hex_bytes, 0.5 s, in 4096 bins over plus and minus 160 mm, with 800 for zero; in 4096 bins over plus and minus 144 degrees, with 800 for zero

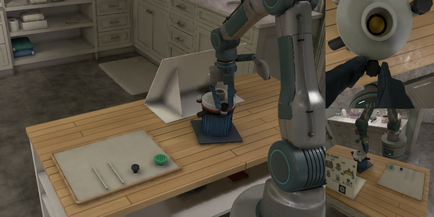R 248 642 1210, 14 99 -1, 99 -14 -3, 25. Camera 805, 1 48 88, 100 -2 0

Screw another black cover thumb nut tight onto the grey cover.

7807AA7E77FE783B7DE19
